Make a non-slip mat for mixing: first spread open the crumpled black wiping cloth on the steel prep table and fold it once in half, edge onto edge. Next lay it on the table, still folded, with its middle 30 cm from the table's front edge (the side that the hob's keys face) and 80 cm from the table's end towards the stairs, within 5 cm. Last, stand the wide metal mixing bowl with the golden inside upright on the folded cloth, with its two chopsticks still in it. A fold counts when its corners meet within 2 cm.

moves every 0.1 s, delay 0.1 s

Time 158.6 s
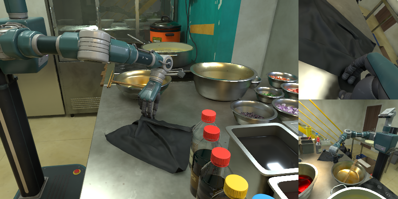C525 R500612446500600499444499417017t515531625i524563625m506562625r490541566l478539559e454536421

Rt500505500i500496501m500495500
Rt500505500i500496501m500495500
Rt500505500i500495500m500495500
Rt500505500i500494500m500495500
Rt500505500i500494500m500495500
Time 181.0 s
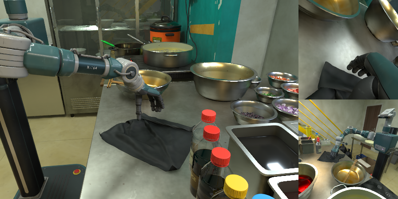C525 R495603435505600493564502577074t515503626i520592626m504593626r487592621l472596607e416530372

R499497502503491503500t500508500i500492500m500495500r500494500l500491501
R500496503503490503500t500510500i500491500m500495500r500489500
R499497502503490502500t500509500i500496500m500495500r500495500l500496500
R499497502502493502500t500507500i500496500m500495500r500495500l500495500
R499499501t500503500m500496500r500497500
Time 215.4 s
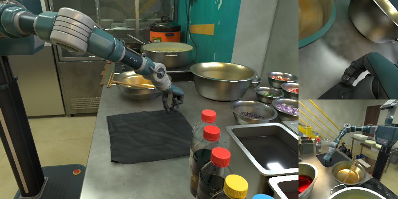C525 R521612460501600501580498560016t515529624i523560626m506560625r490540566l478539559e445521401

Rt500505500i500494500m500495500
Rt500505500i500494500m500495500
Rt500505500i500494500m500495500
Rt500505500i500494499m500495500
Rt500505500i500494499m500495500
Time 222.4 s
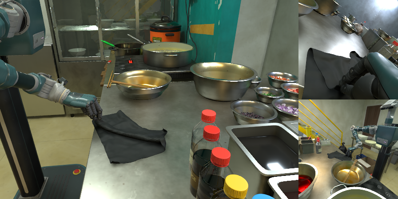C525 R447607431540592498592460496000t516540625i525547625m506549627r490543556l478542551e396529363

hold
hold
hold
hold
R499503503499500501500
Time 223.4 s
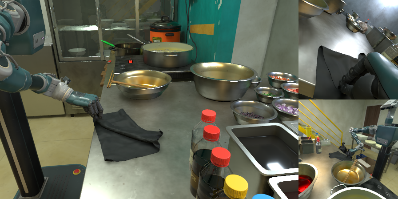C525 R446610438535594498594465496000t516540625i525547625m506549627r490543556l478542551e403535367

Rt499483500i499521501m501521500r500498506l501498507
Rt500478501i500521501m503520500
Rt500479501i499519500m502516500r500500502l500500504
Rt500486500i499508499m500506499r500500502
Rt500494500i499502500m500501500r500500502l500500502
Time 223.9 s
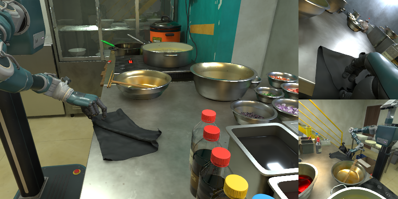C525 R445611438534594498594466496035t515522624i524572625m507572625r490541563l479539558e404535367

Rt500501500r500500502
Rr500500502
hold
hold
R501486500500497502500
R505474499500494504500
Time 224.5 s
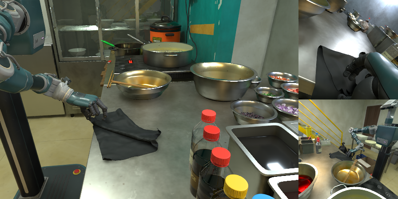C525 R445611438534594498594466496036t515521624i523572626m506572625r490541566l479539560e404536367

R515468494500492506500
R526472491499491507500
R539477486499490507500
R548483484499489507500
R553486481500489507500
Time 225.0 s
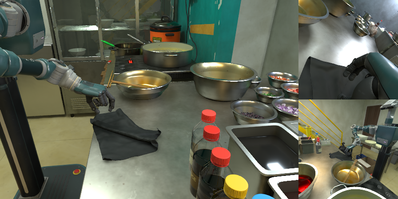C525 R458598433523597501597477511035t515521624i523572626m507572625r490541566l479539560e391522361

R554488481500489507500t500499500i500501500m500501500
R554492482499489506500
R554497483498489505500t500498500i500503500m500503500
R554502483498489505500e533496510
R553505483498489505500t500497500i500502500m500503500e537494514
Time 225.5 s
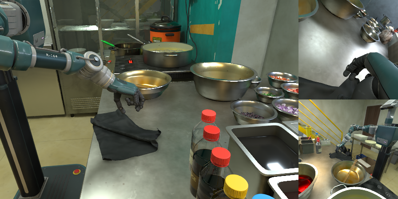C525 R485595424510599503595489531039t515520624i523574626m507574625r490541566l479539560e401520364

R553506482498490504500i500502500e541494518
R549507484498491504500e539498520
R532503490499494502500
hold
R498499500
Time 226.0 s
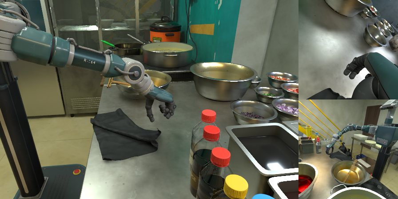C525 R508598416503600502590497544043t515518624i524576626m507576625r490541566l479539560e416519371

hold
R498502501
R497511501499500500500
R495520501499500501500
R495524501
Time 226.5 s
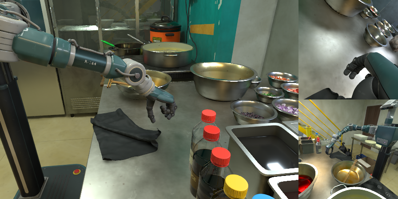C525 R507599416503600501589497545043t515518624i524576626m507576625r490541566l479539560e416520371

R496522501
R496519501
R497516501
R498510501499500500500
hold
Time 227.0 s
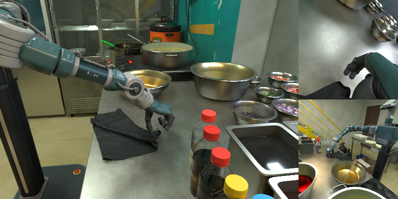C525 R506611416502600501589498545043t515518624i524576626m507576625r490541566l479539560e418524373

hold
Rt500503500i500496500m500497500
Rt500505500i500494500m500495500
Ri500494500m500495500
Rt500504500i500494500m500495500
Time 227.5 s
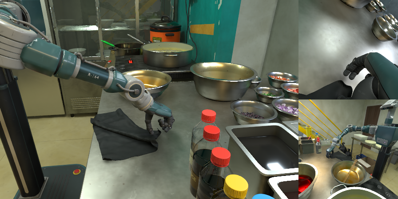C525 R506611416502600500589498545038t515520624i524573626m507573625r490541566l479539560e418524373

Rt500503500i500494500m500495500
Rt500503500i500494500m500495500
Rt500503500i500493499m500495500
Rt500504500i500493499m500495500
Ri500494500m500495500
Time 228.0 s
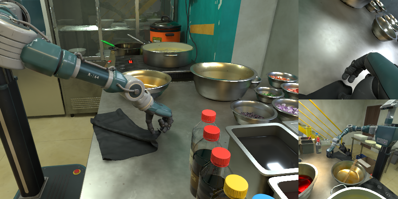C525 R506611416502600500589498545023t515525624i524562625m507565625r490541566l479539560e418524373

Rt500504500i500496500m500495500
Rt500504500i500496500m500495500
Rt500504500i500495500m500495500
Rt500504500i500495500m500495500
Rt500504500i500495500m500495500
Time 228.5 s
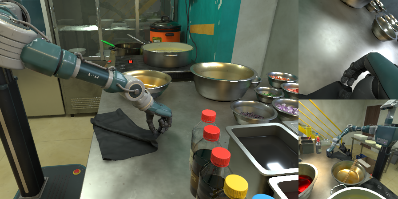C525 R506611416502600500589498545010t516531624i524555626m507557625r490541566l479539560e418524373

Rt499504500i500495500m500494500
Rt499504500i500495499m500494500
Rt500505500i500495499m500494500
Rt500505500
Rt500506500m500497499
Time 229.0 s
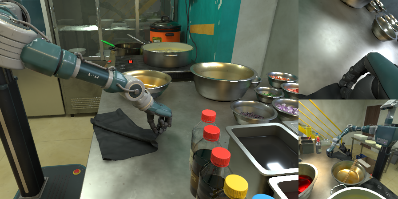C525 R506611416502600500589498545000t515536624i524549625m507550626r490541566l479539560e418524373

Rt500507500
hold
Rt502518494i496491497m498490495r500500499l500500498
Rt504532484i494485493m497483490r500500497
Rt506542475i492480489m496478485l501500497
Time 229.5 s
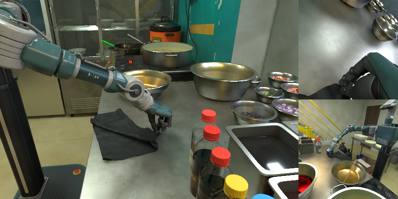C525 R506611416502600500589498545000t515539626i524549625m507550627r490541565l479539560e418524373

Ri493481490r500500497
Rm497481487r500500497l501501497
hold
Rr500500497l500500498
Rl500500498
Rr500501497l500500498
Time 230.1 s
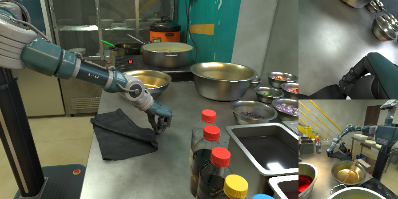C525 R506611416502600500589498545000t516541625i524547625m506546625r490540560l479540555e418524373

Rl500501498
Rl500501498
R499499501r499501498
R505499501501500499500l500501499
R513498501501501498500r499501499l500501499
R519498501501501497500r500501499
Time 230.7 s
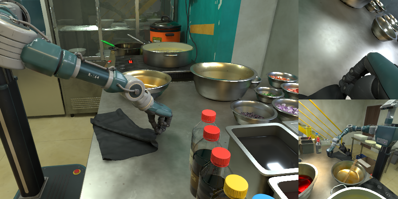C525 R507611416503600501589497545000t516541625i524547625m506545625r490542556l478542551e420524374

R520498501501501497500
R520497500501502497500
R519496500501502497500
R519497500501501497500e511505510
R519498501501501497500
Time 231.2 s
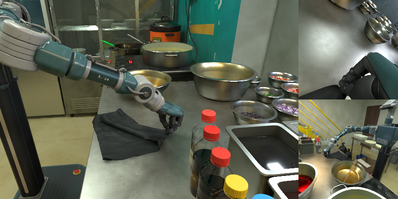C525 R518610415507600503590492542000t516541625i524548625m506545625r490543556l478542551e425527378

R513498501501501497500
hold
hold
R498498501500500500500
hold
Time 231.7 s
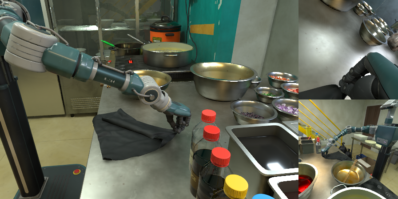C525 R523610415510599504590489541000t516541625i524548625m506545625r490543556l478542551e427528380

hold
hold
hold
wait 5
R498499502e497509499
Re494516498
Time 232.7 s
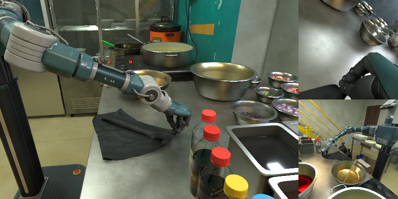C525 R523610415510599504590490541000t516541625i524548625m506545625r490543556l478542551e427528380

Re492520498
Re493519499
Re493519500
Re494519501
Re494520502
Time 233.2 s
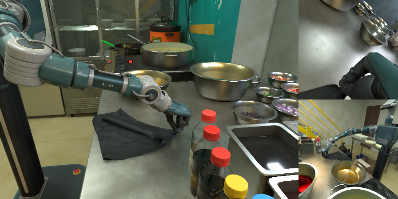C525 R523610415510599504590490541000t516541625i524548625m506545625r490543556l478542551e423538379

Re493520502
Re493520503
Re495521505
Re495521506
Re495522507
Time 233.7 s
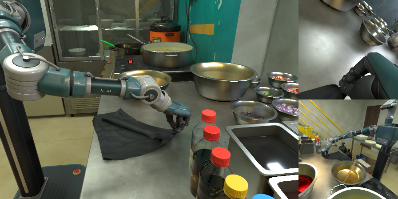C525 R523610416510599504590490541000t516541625i524548625m506545625r490543556l478542551e420546380

Re495522508
Re496522510
R499498501e496522511
Re497523513
Re497524515
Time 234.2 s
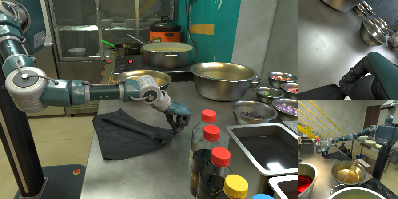C525 R523610415510599504591490541000t516541625i524548625m506545625r490543556l478542551e417556384

Re498523517
R498498501e498522517
R489490501500498499500e491517508
R479479500500496498500e483506492
R473472498501495498500e479496481
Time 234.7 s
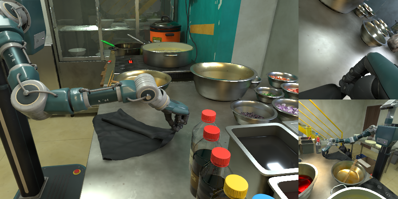C525 R520607416510599505590489543000t516541625i524548625m506545625r490543556l478542551e415568390

R471471498501495498500e479492479
R471473498501495498500e478490479
R470474497501495498500
R466477495503493497500
R462478492504491496500
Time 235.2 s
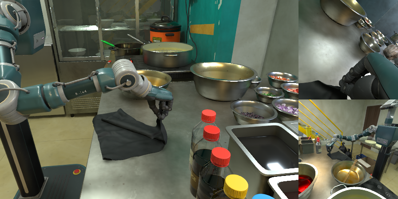C525 R504593414515599508584483551000t516541625i524548625m506545625r490543556l478542551e399562377

R459481490504489496500
R458483489503488496500
R458489486504488496500e461492487
R459493482505488496500e462503495
R460499478505487496500
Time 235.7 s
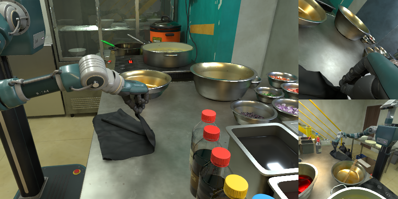C525 R486585408520597517572474564000t516541625i524547625m506545625r490543556l478542551e383556369

R461503475505487496500
R465509473505487496500
R469514472505487496500
R475520473505487496500
R481524474505488497500
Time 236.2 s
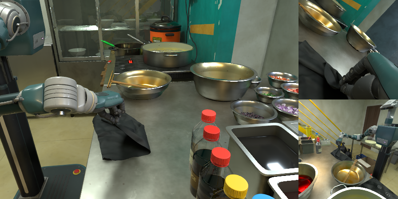C525 R468589395522593530554463576000t516541624i524547625m506545624r490543556l478542551e369563372

R488526476505489498500
R493527478505489498500
R499526482504491498500t504539477
R503523486503493498500
R502514492501495499500
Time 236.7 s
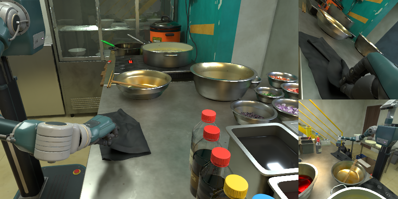C525 R464602384520589542538454580000t516541624i524547625m506545624r490543556l478542551e373567375

R500506497
hold
hold
hold
R498504500497500501500
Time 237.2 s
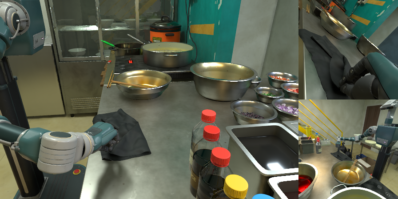C525 R465604383519588543535453581000t516541624i524547625m506545624r490543556l478542551e378567375

R497510500495500502500e499495497
R496513499493500503500
R496511499494500503500t504538479
R497507500496500502500t502526487i497492497m499493494r500499502l500499501
Rt499502497i499506499m500511499r500499504l501498505
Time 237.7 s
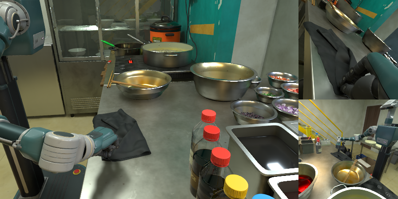C525 R463610382515592535537462585000t516541624i524548625m506545624r490543556l478542551e377566374

Rt499484500i500520501m500520501r500498508l501497506
Rt499480500i498521499m501521501r500499505l501498506
Rt499480501i499518499m501519501
Rt499492501i499507500m500508501r500500502
Ri500501501m500502501l500500502
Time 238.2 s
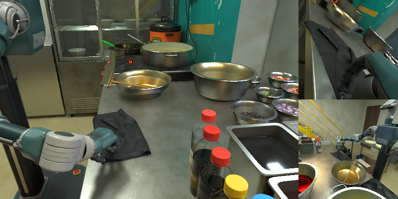C525 R463610382515593534537463585031t515524624i524571625m506570625r490541563l479539558e377566374

Rr500500502
Rt500498500r500500502
hold
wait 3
R499495501e501496501
R499487501e501488501
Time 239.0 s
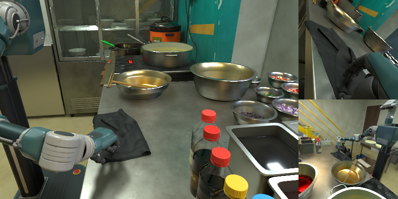C525 R463610382515593534537463585032t515524624i524570626m506570625r490540566l479539560e377565374

R499478501e501480500
R498472501t500501500e500476499
R499472501e500476499
R499475501e501478500
R499478501e502479501
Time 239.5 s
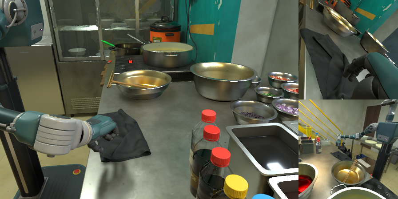C525 R463598382515593534537463585032t515523624i524570626m506570625r490540566l479539560e376556373

R499482501e502479502
R499489501e503485502
hold
hold
hold
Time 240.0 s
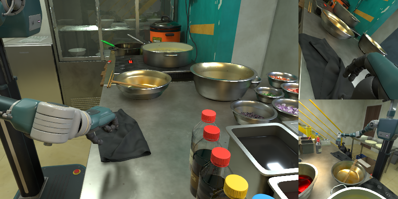C525 R463593382515593534537463585031t515524624i524570626m506570625r490540566l479539560e377548374

hold
R496499514498508501500
R494498527497515503500
R491498534496519503500
R492497533496520503500
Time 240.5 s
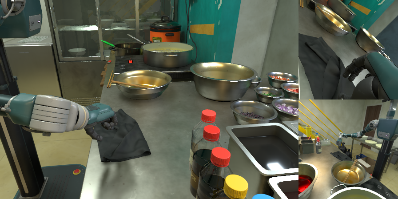C525 R462593388517594529549466581031t515524624i524570626m506570625r490540566l479539560e370550375

R493498533497520503500
R493498533497520503500
R493499533496519503500
R493499533496519503500
R493500533497519504500
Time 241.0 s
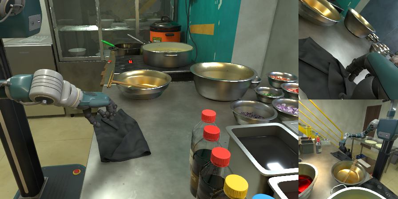C525 R459592404519597516575475561031t515524624i524570626m506570625r490540566l479539560e353550378

R493501533498520504500t500499500i500501500m500501500
R493503533499520504500
R494504532499520504500t500497500i500502500m500503500
R494505531499519504500t500498500m500502500
R494506531499519505500t500498500i500502500m500502500
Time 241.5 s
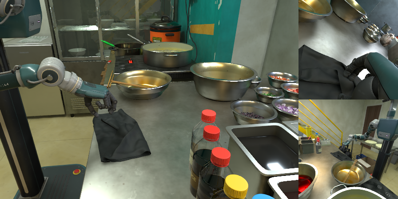C525 R455594421515599506594484528036t515521624i524572626m506572626r490540566l479539560e347561390

R493507531499520505500t500498500i500502500
R494507531498520505500i500502500m500502500
R494507531498520505500t500498500i500502500
R494506528499518504500
R496503518499512502500
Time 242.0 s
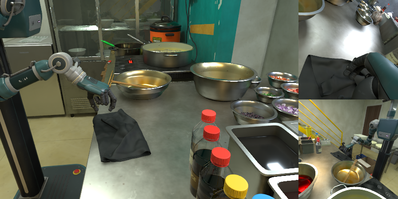C525 R452597435509600500600491497040t515519624i524574626m506575626r490540566l479539560e348575411

R498501507
hold
hold
hold
hold
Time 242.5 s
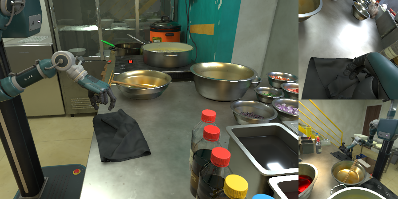C525 R452598438508600499599492490041t515519624i524575626m506575626r490540566l479539560e348578419

R500501501
hold
hold
hold
R500501501499493502500t500498500i500501500m500502500
R501502501498486504500i500502500
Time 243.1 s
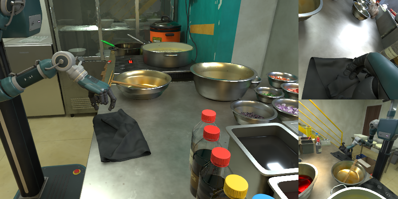C525 R452598438507600499599493491041t515519624i524575626m506575626r490540566l479539560e348578419

R502503500498482505500m500502500
R502503501498482505500t501498500i500502500m500502500e515492472
R501502502498482505500i500502500
R501503502498482505500t500498500m500502500
R501503502498482505500t500498500i500502500
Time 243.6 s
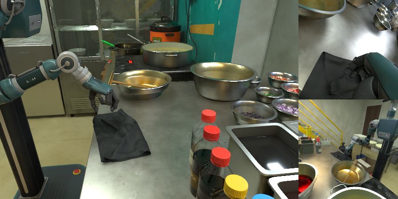C525 R452600438499600496598502522047t515516624i524578626m506578626r490540566l479539560e355574406

R501503501498482505500t500498500m500502500
R501502501498482505500t500498500i500502500
R501502501498482505500t500498500i500502500m500502500
R500503502499482505500t500498500
R500503502499482505500t500498500i500502500m500502500
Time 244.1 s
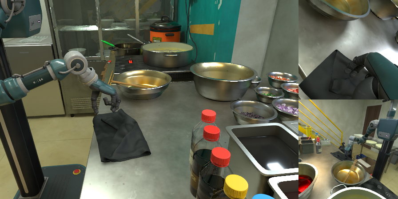C525 R453602438491599491583512554053t515513624i524581626m506581626r490540566l479539560e367568393

R501503502498482504500t500498500
R501504502498483504500t500498500i500502500m500502500
R500508502499487503500
R500512501499492502500e505501501
R499516501
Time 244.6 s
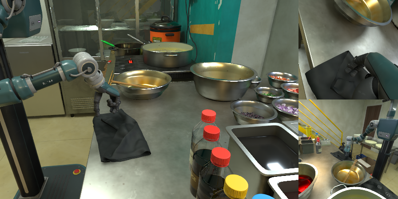C525 R454605438488598486566519573057t515511624i524583626m506583626r490540566l479539560e374565389

R499517501t500503500i500498500m500497500
R498512500t500505500
R498505500500500500500t501513499i500494500m500494499r500500498l500501498
R498501499t500503500i500496500m500496500r500500501l501500500
R498501499t500507499i500495499m500495499r500500499l500500499
